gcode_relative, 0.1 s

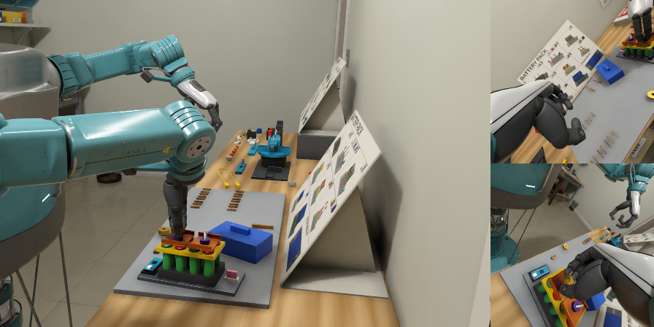R 479 -65 112, 0 1 -100, -29 96 1, 19, tips 16 28 125, 24 63 126, 7 62 126. L 437 267 198, -1 0 -100, -97 25 1, 12, tips 18 -28 107, 18 -66 108, 6 -44 74. Camera 700 -760 442, -14 95 -28, 99 15 2

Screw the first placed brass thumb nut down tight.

T1 G91 G1 X-0.1 Y0.3 Z0.5 A0.2 B-0.2 C-10.0 S4.4
T1 M100 (thumb) 0.9 4.8 -0.6
T1 M100 (index) 0.2 -1.6 -0.6
T1 M100 (middle) 0.0 2.9 -0.7
T2 G91 G1 X-0.1 Y0.0 Z0.0
